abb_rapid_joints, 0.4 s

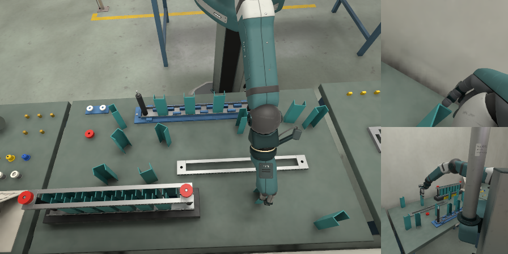R joints -61 72 50 21 15, 422 687 114, -12 10 -99, 66 75 0, 39, tips 15 10 125, 15 83 126, 6 44 74. Torso joints 736. Base. Camera 676 716 773, -26 -43 -86, -82 57 -4
MoveAbsJ [-60.5,71.6,49.8,20.9,14.5], vmax, fine, tool0;
g_MoveTo 39.0;
Set_thumb [14.5,9.6,124.9];
Set_index [15.3,83.5,125.7];
Set_middle [6.1,43.8,74.3];
Set_torso [736.1];
Set_base [0.0,0.0,0.0];

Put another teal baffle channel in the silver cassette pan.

MoveAbsJ [-60.5,71.6,49.7,20.8,14.5], vmax, fine, tool0;
g_MoveTo 33.2;
Set_thumb [15.3,13.5,124.9];
Set_index [15.3,77.3,125.8];
Set_middle [5.8,43.0,73.7];
